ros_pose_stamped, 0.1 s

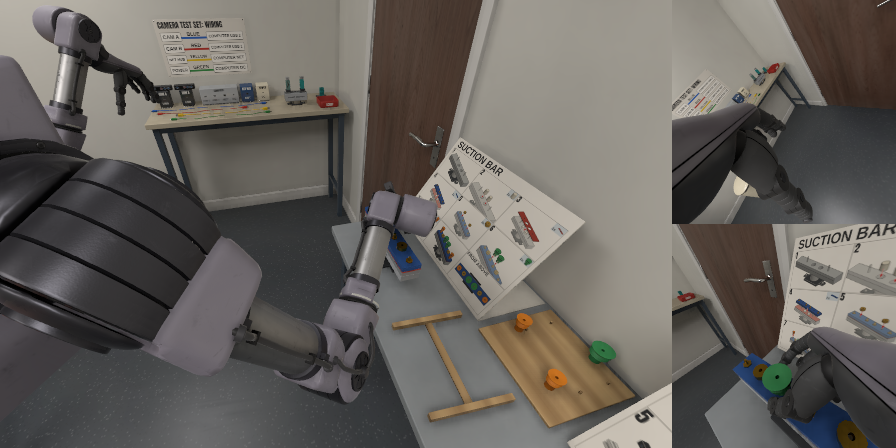R 625 -313 112, 30 61 -73, 85 -52 -9, 25, tips 14 19 124, 23 74 125, 5 45 64, -12 42 57, -28 40 52. L 592 425 346, 0 0 -100, -100 0 0, 96, tips 15 12 123, 26 -105 124, 5 -106 125, -16 -106 122, -40 -102 103. Base. Camera -51 -409 623, 74 27 -62, 35 -94 1
right_pose: {position: {x: 0.6254, y: -0.3130, z: 0.1117}, orientation: {x: -0.820, y: -0.440, z: -0.296, w: 0.214}}
right_gripper: {position: 0.0249}
right_thumb: {thumb_x: 0.0144, thumb_y: 0.0191, thumb_z: 0.1243}
right_index: {index_x: 0.0229, index_y: 0.0736, index_z: 0.1253}
right_middle: {middle_x: 0.0050, middle_y: 0.0445, middle_z: 0.0640}
right_ring: {ring_x: -0.0117, ring_y: 0.0424, ring_z: 0.0567}
right_little: {little_x: -0.0276, little_y: 0.0397, little_z: 0.0520}
left_pose: {position: {x: 0.5924, y: 0.4252, z: 0.3459}, orientation: {x: 0.707, y: -0.707, z: 0.000, w: 0.000}}
left_gripper: {position: 0.0960}
left_thumb: {thumb_x: 0.0150, thumb_y: 0.0120, thumb_z: 0.1231}
left_index: {index_x: 0.0259, index_y: -0.1054, index_z: 0.1244}
left_middle: {middle_x: 0.0050, middle_y: -0.1062, middle_z: 0.1253}
left_ring: {ring_x: -0.0161, ring_y: -0.1063, ring_z: 0.1217}
left_little: {little_x: -0.0397, little_y: -0.1020, little_z: 0.1032}
base: {forward: 0.0000, left: 0.0000, turn_left: 0.000}

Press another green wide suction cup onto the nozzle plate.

right_pose: {position: {x: 0.6255, y: -0.3128, z: 0.1118}, orientation: {x: -0.820, y: -0.440, z: -0.296, w: 0.215}}
right_gripper: {position: 0.0326}
right_thumb: {thumb_x: 0.0153, thumb_y: 0.0136, thumb_z: 0.1243}
right_index: {index_x: 0.0236, index_y: 0.0796, index_z: 0.1251}
right_middle: {middle_x: 0.0050, middle_y: 0.0430, middle_z: 0.0712}
right_ring: {ring_x: -0.0117, ring_y: 0.0398, ring_z: 0.0634}
right_little: {little_x: -0.0271, little_y: 0.0376, little_z: 0.0576}
left_pose: {position: {x: 0.5925, y: 0.4252, z: 0.3460}, orientation: {x: 0.707, y: -0.707, z: 0.000, w: 0.000}}
base: {forward: 0.0001, left: 0.0000, turn_left: 0.000}
